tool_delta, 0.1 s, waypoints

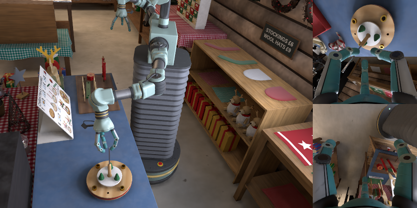R -210 727 2008, 0 100 0, 0 0 -100, 142, tips 0 -82 147, 71 41 147, -71 41 147. L -141 876 821, 19 91 -38, -40 42 81, 31, tips 0 25 145, 20 -12 145, -20 -11 145. Base. Camera 1066, 6 59 81, 99 -10 0

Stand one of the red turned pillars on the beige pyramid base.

R500500500500500500500i500500500m500500500 L484549460498500509494t500499500i499501500m501501500 B500500500
